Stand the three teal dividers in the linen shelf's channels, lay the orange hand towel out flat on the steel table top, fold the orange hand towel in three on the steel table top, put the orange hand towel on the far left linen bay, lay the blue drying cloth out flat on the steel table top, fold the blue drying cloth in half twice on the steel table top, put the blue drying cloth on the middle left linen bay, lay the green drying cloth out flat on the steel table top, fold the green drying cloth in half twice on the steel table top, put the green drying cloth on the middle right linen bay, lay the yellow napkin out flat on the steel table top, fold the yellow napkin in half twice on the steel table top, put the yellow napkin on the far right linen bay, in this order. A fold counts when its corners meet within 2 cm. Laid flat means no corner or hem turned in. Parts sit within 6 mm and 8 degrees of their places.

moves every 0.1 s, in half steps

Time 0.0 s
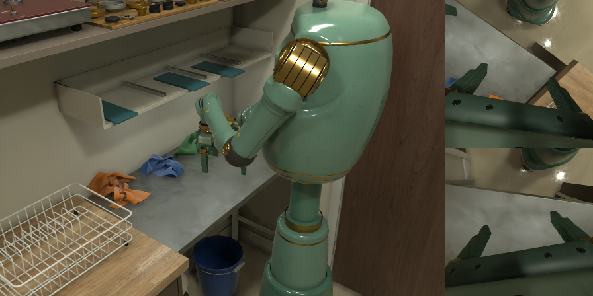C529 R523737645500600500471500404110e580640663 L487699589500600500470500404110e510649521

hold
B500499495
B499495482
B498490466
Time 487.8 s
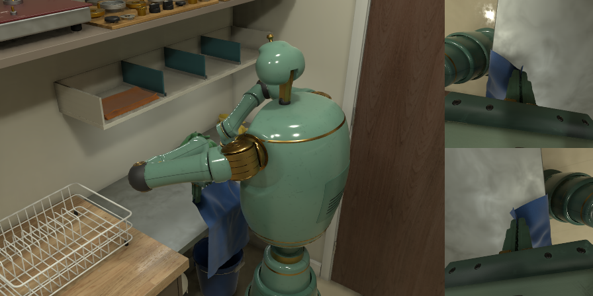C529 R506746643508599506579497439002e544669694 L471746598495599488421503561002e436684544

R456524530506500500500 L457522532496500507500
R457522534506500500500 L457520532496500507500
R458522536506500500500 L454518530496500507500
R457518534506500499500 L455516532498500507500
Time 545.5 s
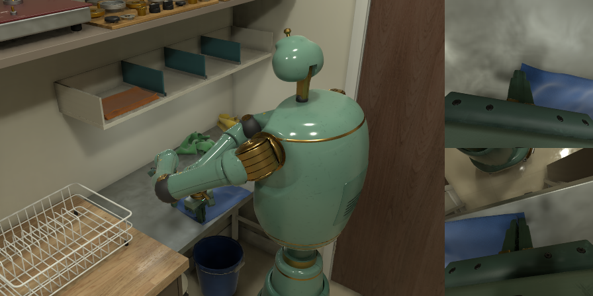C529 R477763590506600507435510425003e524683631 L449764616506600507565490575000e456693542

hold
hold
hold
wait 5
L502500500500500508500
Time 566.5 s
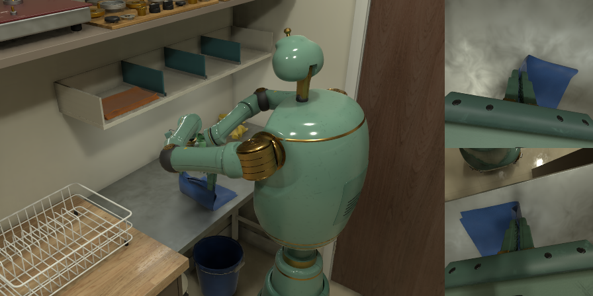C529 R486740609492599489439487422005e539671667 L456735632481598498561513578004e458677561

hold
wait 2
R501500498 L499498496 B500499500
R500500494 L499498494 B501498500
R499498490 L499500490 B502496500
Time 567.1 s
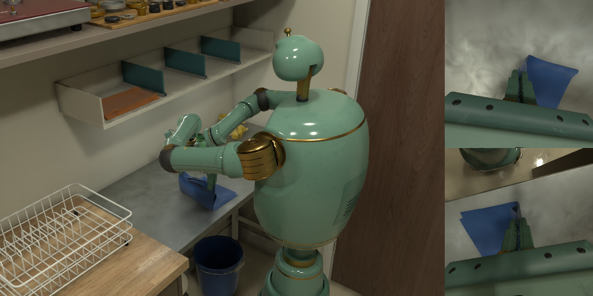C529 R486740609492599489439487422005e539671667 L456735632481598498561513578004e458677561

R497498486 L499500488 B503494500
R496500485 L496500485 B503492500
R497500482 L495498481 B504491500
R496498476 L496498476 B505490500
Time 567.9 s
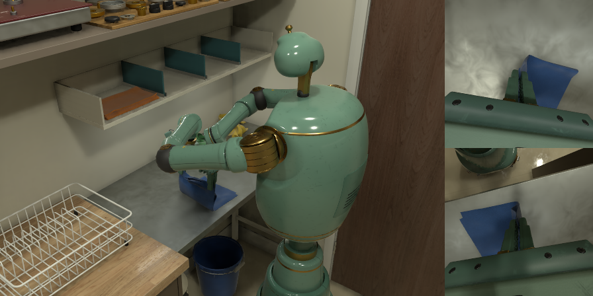C529 R486740609492599489440487421005e535671670 L456735632481598498561513578004e455678561

R492500469 L492500469 B507485500
R494498470 L494498470 B507485500
R494498469 L494500469 B507485500
R494498470 L494500470 B506486500
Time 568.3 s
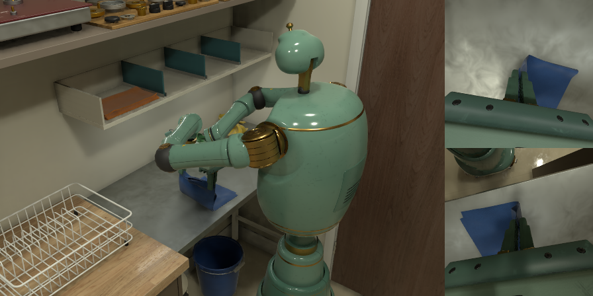C529 R486740609492599489440487421005e534671672 L456735632481598498561514578004e454677562

R494500470 L494500470 B506487501
R495500472 L495498472 B506487501
R495500474 L495500474 B506488500
R496498478 L496500478 B505489500
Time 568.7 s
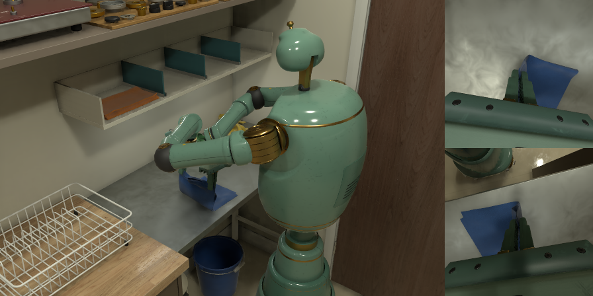C529 R487740609492599489440487421005e532671673 L457735632481598498561514578004e454677562

R496498478 L497500480 B504490500
R497498480 L495498481 B504492500
R496500485 L498498486 B503494500
R498500490 L497500488 B502495500
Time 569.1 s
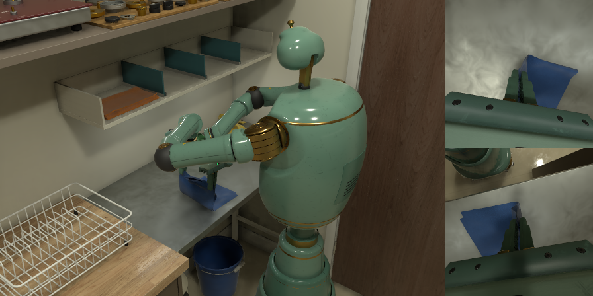C529 R486740609492599489440487421005e532671673 L457735632481598498561514578004e454677562

R500498494 B502497500
R501498496 L501498498
hold
R500500498500502500500
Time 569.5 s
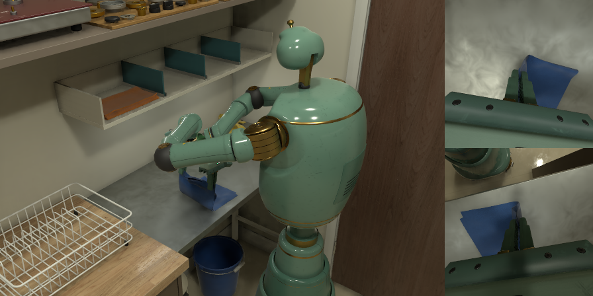C529 R486740609492599489440487421005e531671674 L456735632481598498561514578004e454677563

hold
hold
R503496503 L503494503
R506490507 L506490507
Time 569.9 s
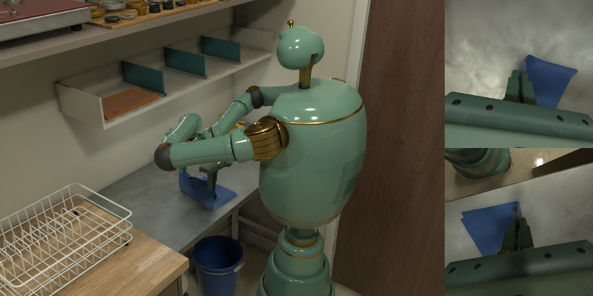C529 R487739610492599489439487422005e532671674 L457734633481598498561514578004e454677563

R511484510 L511484510
R512480514502500500500 L514480513502500500500
R515478517 L513478517
R517476516 L513476517
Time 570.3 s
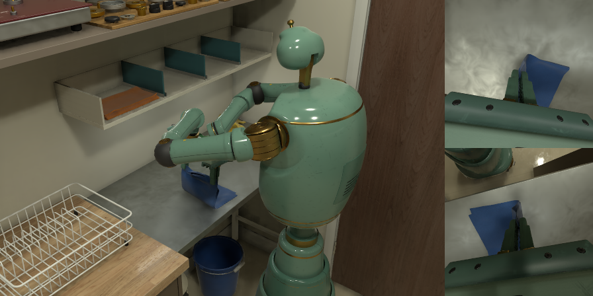C529 R489735613492599490439487422005e533668677 L459730636481598499561513578004e454675566

R517474516501500498500 L515474517
R517472516 L517474516
R515472517 L517474516501500498500
R515474517 L517474518
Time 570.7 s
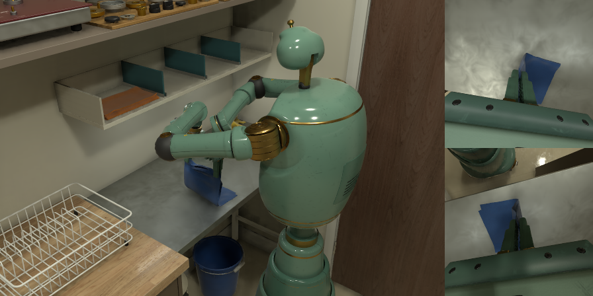C529 R493729617493599491439488422005e534663682 L463725640482598499561512578004e454671570

R515474517 L517474518
R517474516501500498500 L517474516
R517474518 L517472516502500500500
R515472519 L514474515
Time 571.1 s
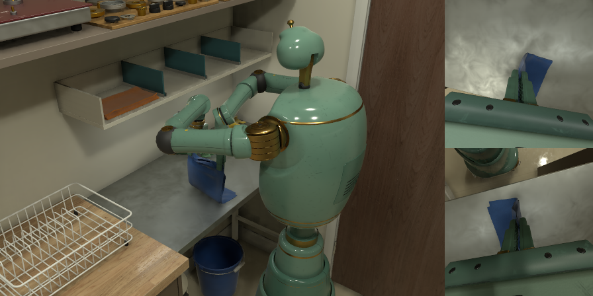C529 R496723621494599492439489422005e536658686 L466719644483598500561511578004e455667574

R513474517 L517472516
R515474517502500500500 L517472518
R517474516 L517474518502500500500
R517474516501500498500 L515476517
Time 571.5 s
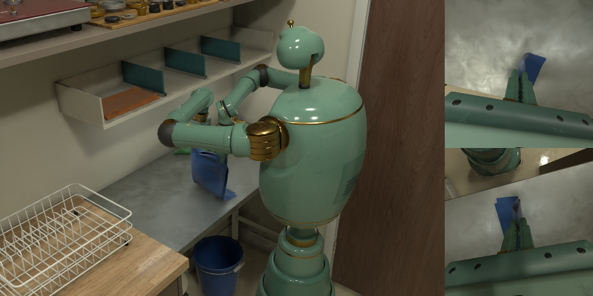C529 R499718625494600492439490422005e539653690 L469714648483599501561510578004e456663578

R516478514 L514478515
R512478514 L512480514
R509482510 L511484510
R506488509 L508488508502500500500
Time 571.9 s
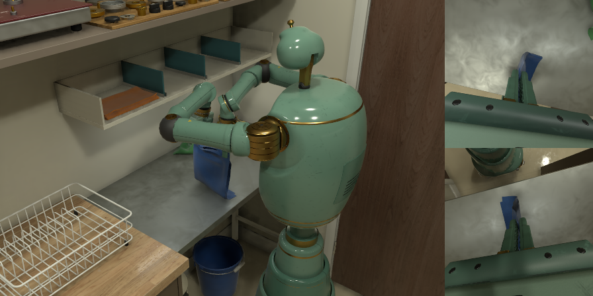C529 R501714627495600493439491422005e541650692 L472710650483599501561510578004e457660581

R505494503
R502498500 L500498500
hold
hold
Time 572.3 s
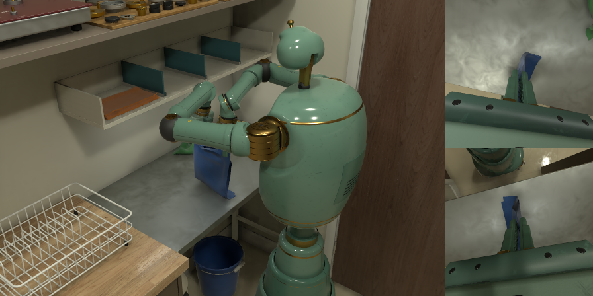C529 R501713628495600493438491422005e542649693 L472710651483599502561509579004e457660581

hold
hold
R505496497 L504496499
R509494496 L507492496
R513490493 L513488493
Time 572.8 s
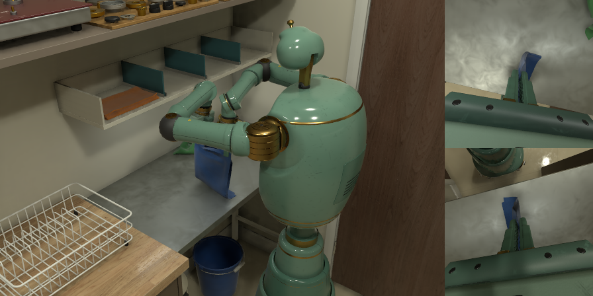C529 R503713627495600493439491422005e542648693 L473709650483599502561509579004e457659581

R515486492e500494498 L514486490
R513482493e500492498 L515482492
R511480493 L513480493
R511478493 L511478495
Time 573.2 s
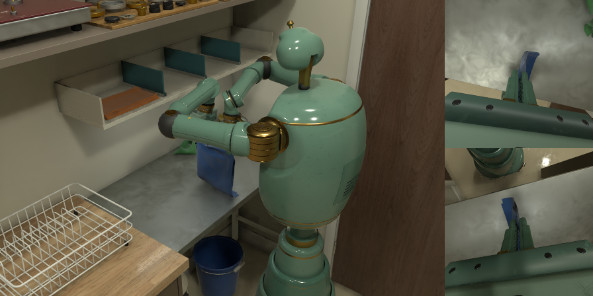C529 R505709626495600493438491422005e542646693 L475705649483599502561509579004e457656581

R509478494 L511476495
R509476494 L509476496
R505476497 L505478497
R503482497 L503484497
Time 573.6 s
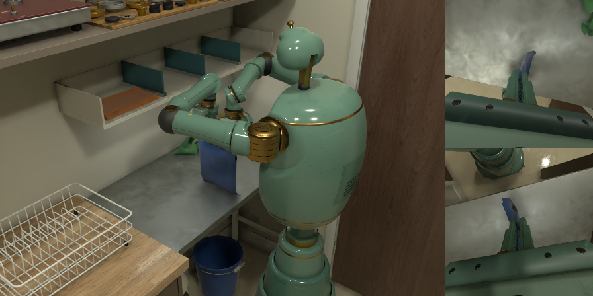C529 R506704625495600493439491422005e543642693 L477700648483599502561509579004e457652581

R502488500 L503488497
R502492500 L502492500
hold
hold
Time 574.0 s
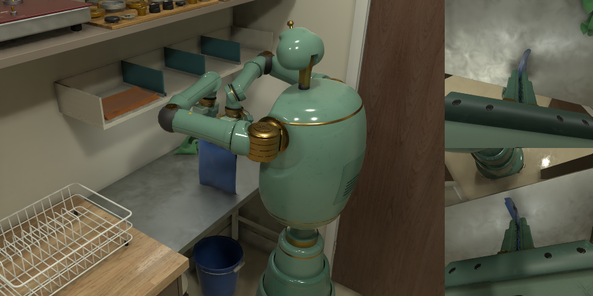C529 R507703625495600493439491422005e543641692 L477699648483599502561509579004e457651581

hold
hold
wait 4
R502496500502500500500 L500496500
R502492500 L502490500
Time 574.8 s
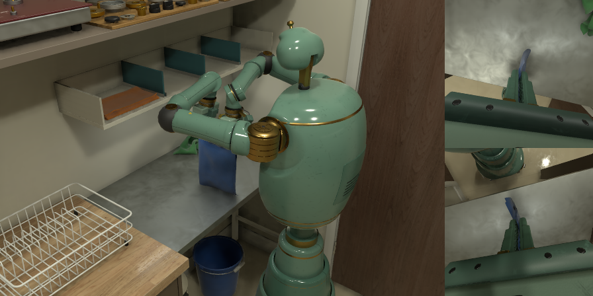C529 R507703625495600493438492422005e543640692 L477699648483599502561509579004e457651581

R504486499 L502484501501500498500
R504482501502498500500 L502482501
R505478503501500498500 L503478503
R505476503501500498500 L505476503502500500500
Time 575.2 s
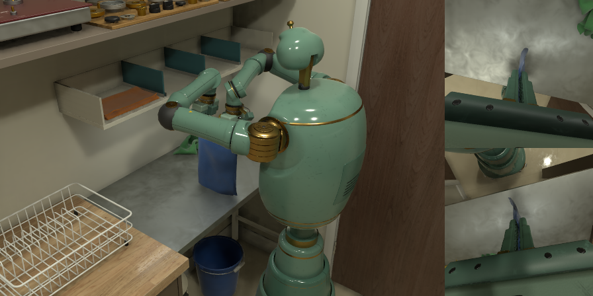C529 R507699625496600494439493421005e544637692 L477695648484599503561508579004e457648581

R505478503 L507478502
R504482501502500500500 L504480501502500500500
R504486501 L502484501
R502488500501500498500 L502490500501500498500
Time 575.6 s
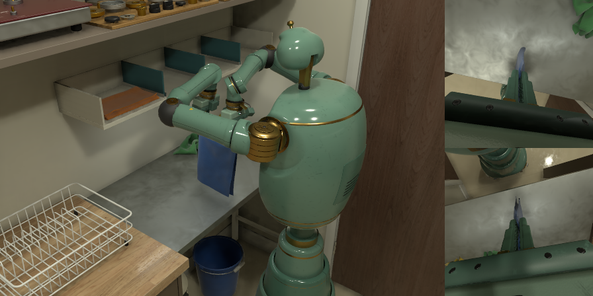C529 R508695626496600496439494421005e545633691 L478691649485599504561506579004e457646581

hold
R500498500 L502498500
hold
hold
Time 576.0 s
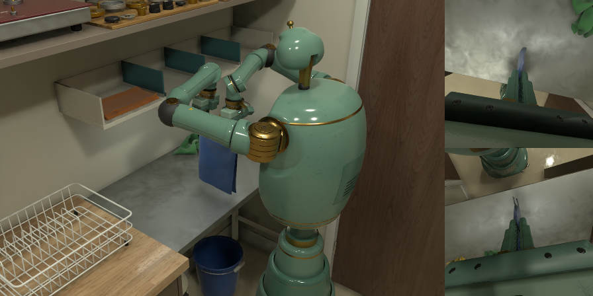C529 R508694626497600496439495421005e544633691 L479690649486599504562505579004e457645581

hold
hold
hold
hold
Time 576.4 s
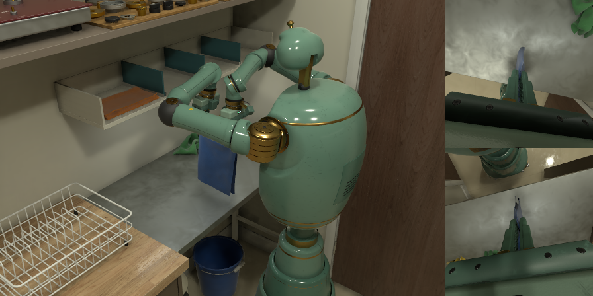C529 R508694626497600496439495421005e544633691 L479690649486599504562505579004e457645581

hold
hold
hold
hold
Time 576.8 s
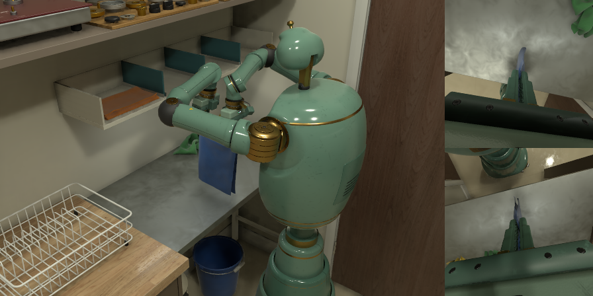C529 R508694626497600496439495421005e544633691 L479690649486599504562505579004e457645581

hold
hold
hold
hold
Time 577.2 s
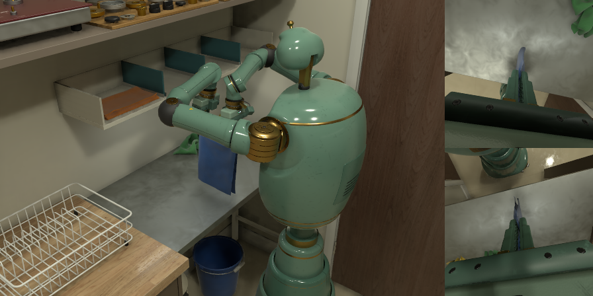C529 R508694626497600496439495421005e544633691 L479690649486599504562505579004e457645581

hold
hold
R499500496502500500500 L499504496502500500500
R497504495505500497500 L496510493505500497500
R494508491509500494500 L493516489507500494500
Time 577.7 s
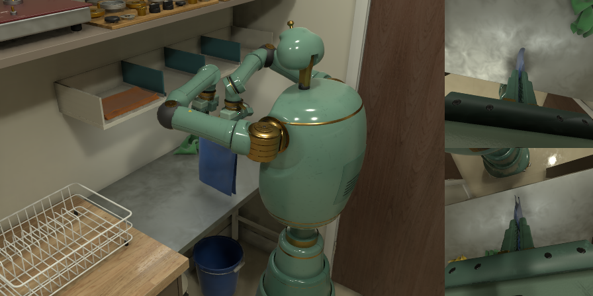C529 R508695625499600499438498421005e543632689 L478692648488599507562502579004e456647579

R490508486509500494500e476502471 L490518486509500494500
R487512483507500494500 L487522483509500494500
R487516481505500497500 L487522481e488536468
R487520481 L486524479501500498500e489534474
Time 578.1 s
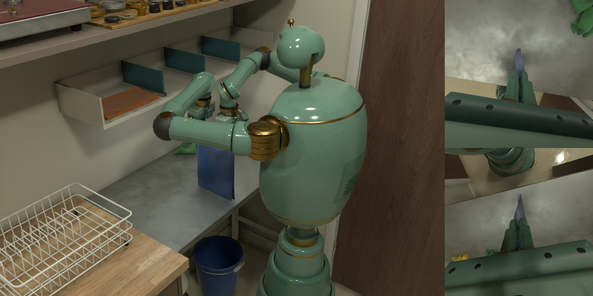C529 R505698621503600504439505421005e538633683 L475697644491599512562496579004e454654573

R484522479502500500500 L484522479501500498500e491526471
R482524480 L482524480501500498500
R482522478502500500500 L482522480502500500500
R484524477 L484524479502500500500
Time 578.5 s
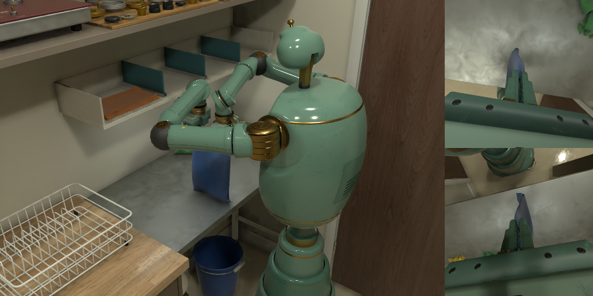C529 R501703617504600505438506421005e534636677 L471702640492599513562494579004e452660566

R484524479 L482524480
R483526482497500503500 L482526478497500503500
R482526480495500503500 L482526478495500503500
R482524480493500506500 L484524479495500505500
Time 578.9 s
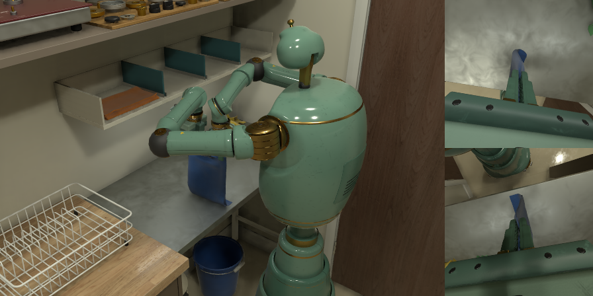C529 R497709612503600503438504421005e531641673 L467708635491599511562497579004e451663561

R482524478493500506500 L484524479493500506500
R484526479493500506500 L484526477493500506500
R484526479493500506500 L482526480493500506500
R482526480493500506500 L485526481493500506500
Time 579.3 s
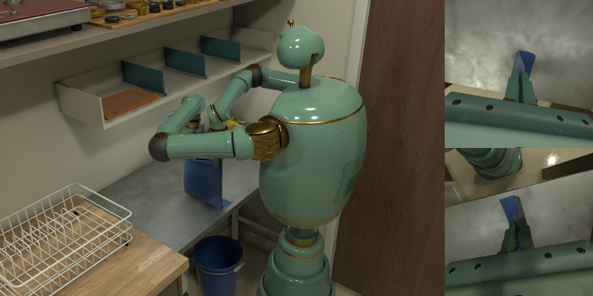C529 R493715608499600498438497421005e529647671 L464714631487599506562504579004e451666558

R484526479493500506500 L485524481495500503500
R485526481495500505500 L484526479495500503500
R485526483495500505500 L484528479493500506500
R483526484493500506500 L483528482493500506500
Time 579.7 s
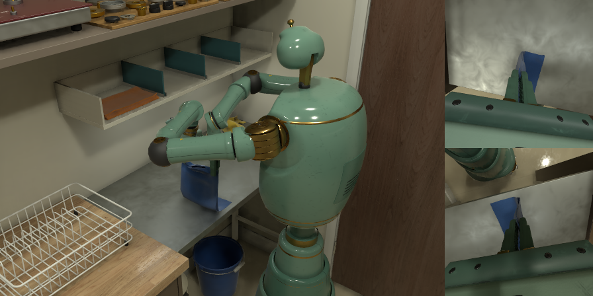C529 R489721604495600493438492422005e528653669 L460720626484599501562509578004e451668556

R483528484493500506500 L483528484493500506500
R485528483493498506500e499536494 L483528484493500506500
R485528481493500506500e499536494 L483528482495500505500
R485526481493500506500 L483530482495500505500
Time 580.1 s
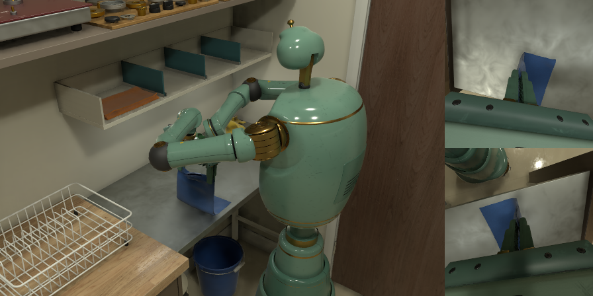C529 R486728600492599489439486422005e528660667 L456726623480598497561515578004e451671554

R485526483493500506500 L485528481493500506500
R486524485495500505500 L486524485493500506500
R488522486495500505500 L491524488495500503500
R491518490495500505500 L493520489497500503500
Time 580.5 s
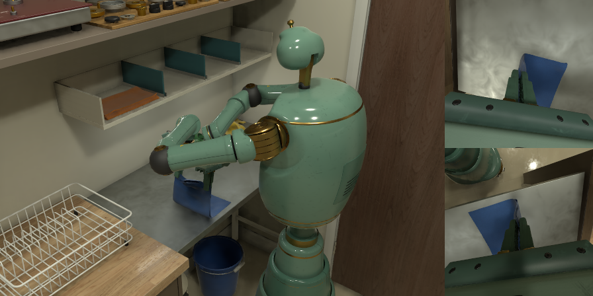C529 R483733597488598485440481423005e527665665 L453732620477597493561520577004e452674553

R494514491 L494512493
L497504497499500502500
hold
hold
hold
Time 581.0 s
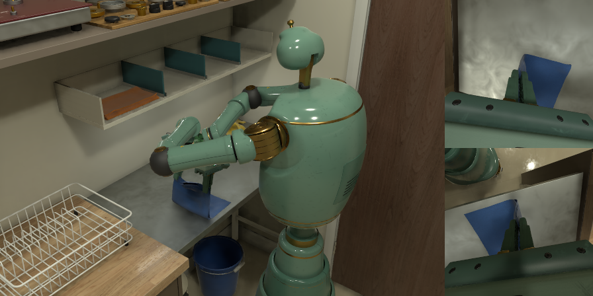C529 R482734596487598484440480423005e528667665 L453733619476597492560521577004e452675552

L500500500
R500500500
R502502501498500500500 L502502501
R505506503497500503500 L505506505499500502500
R506510507495500503500 L506510509495500503500
R509512510495500503500 L507512511493500506500
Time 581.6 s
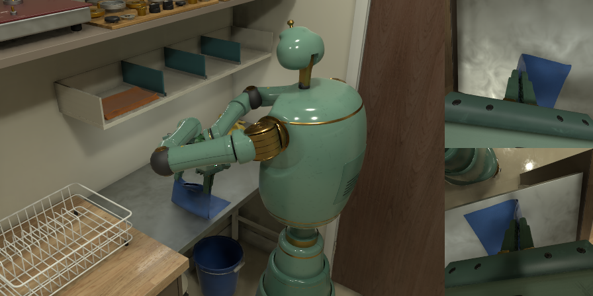C529 R483735597486597482440477423005e529669667 L453735620475596490560523576004e452676555

R509516512493500506500 L507514511493500506500
R509518512493500506500 L509514510493500506500
R509516510491500506500 L511516510493500506500
R509516510491500506500 L511518512494500508500
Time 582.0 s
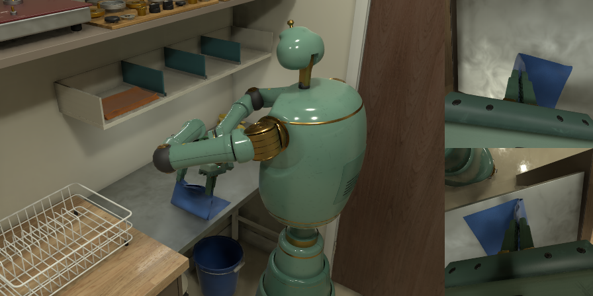C529 R485739599482596477441471425005e531673673 L455738622471595485559530575004e453677561

R509516512493500506500 L509518512491500506500
R511518512493500506500 L509518512491500506500
R511518510491500506500 L509518512493500506500
R509518512493500506500 L509518512493500506500
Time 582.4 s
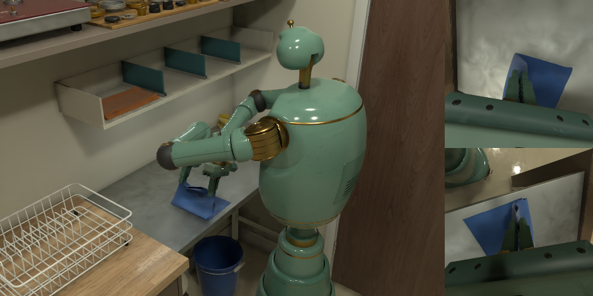C529 R486743602478593471443464427005e535677678 L457742625467592480557537573004e455679568

R509516512493500506500 L509516512493500506500
R511516512493500506500 L509518512493500506500
R509518512493500506500 L509518512495500505500
R509518512493500504500 L511516510495500505500
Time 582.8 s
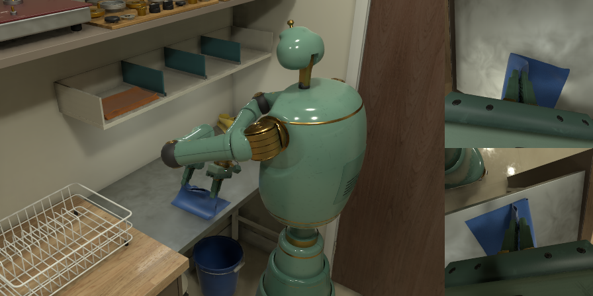C529 R488747605474591467444458428005e540682683 L459747628463590475556543571004e458681574

R511516510493500504500 L511516510493500506500
R509514510495500505500 L509516512493500506500
R509514510495500505500 L509516512495500505500
R506514509495500505500 L509514510497500503500
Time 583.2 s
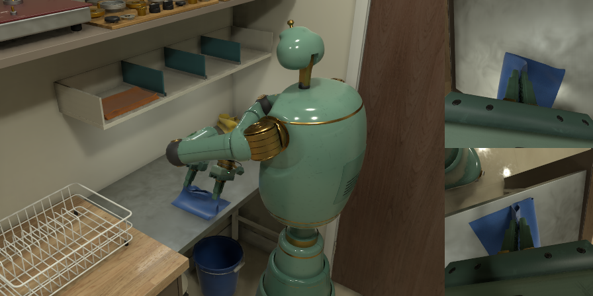C529 R490750607471589463446453430005e544686687 L460750630460587471554547569004e461683580

R504510507495500503500 L506510507497500503500
R503506505 L503508505497500503500
hold
R502502501
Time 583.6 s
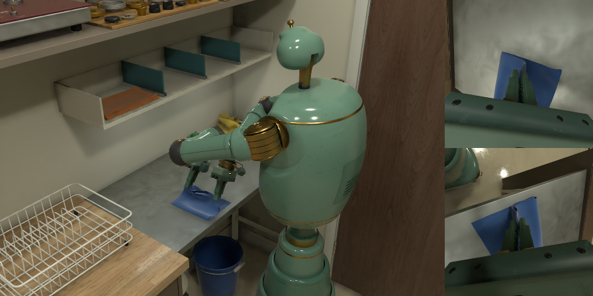C529 R491752608470587461447450432005e547688688 L461752632459586469553550568004e463684582

hold
hold
R502500501499500502500 L502500501
R503504503 L503504503498500500500
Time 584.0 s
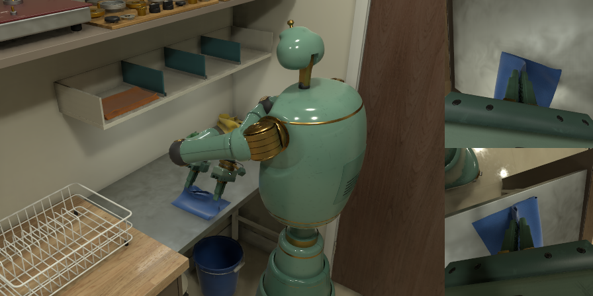C529 R491753609469587461447450432005e547688689 L461752632459586469553550568004e463684582

R505508503 L503508505497500503500
R505510505498500500500 L504510507
R506510507497500503500 L506510509499502502500
R508510508497500503500 L506512509497502503500
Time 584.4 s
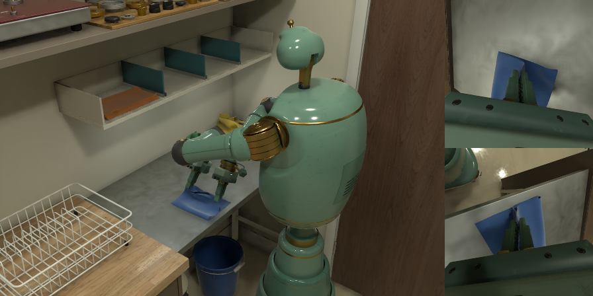C529 R492755610468586459447448432005e550690690 L462754633457585468553552567004e466685585

R508512508497500503500 L506514509497500503500
R506514509497500503500 L509514510497500503500
R506514509497500503500 L508514508497500503500
R508512508497500503500 L508512508497500503500
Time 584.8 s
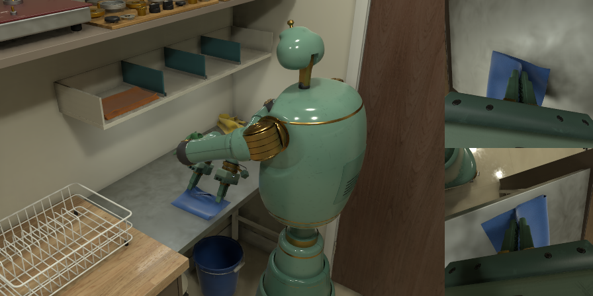C529 R493758612467584457448446434005e553693692 L464758635456583465552555566004e469687589

R508512508497500503500 L506512509
R504512509497500503500 L506510509499500502500
R504508507 L504508507499500502500
R503504503498500500500 L503506505499500502500
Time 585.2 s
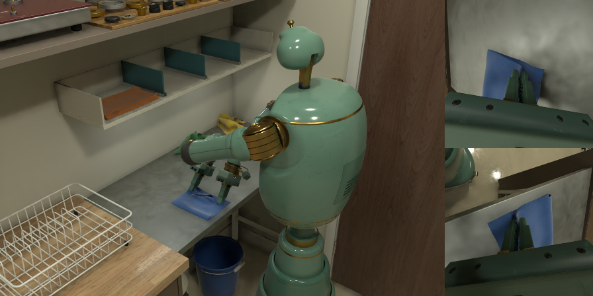C529 R494760614465582455449443435005e556695693 L465760637455581464551557565004e472689592

hold
hold
R500500500
hold
R502500500500500500514 L500500500500500500515
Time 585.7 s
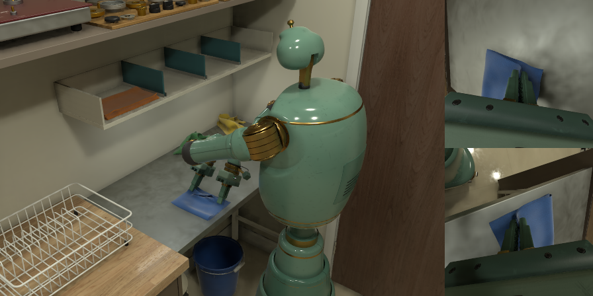C529 R495760614465582455449443435005e557695694 L465760637454581463550558565004e473689592

R499498496500500500513 L500498498500500500514
R497496495 L497496497
L497496497
R500498498
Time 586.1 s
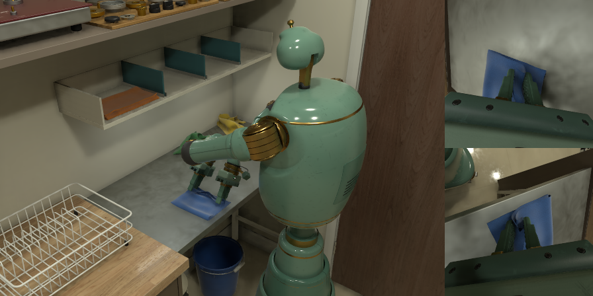C529 R494760613465582455449443435018e556695693 L465760637454581463550558564018e472689592

hold
hold
R502500500511500493503 L500500498510500491503
R501500498521500484506 L499500496522500482506
R499502496528500478500 L499502496528500478500
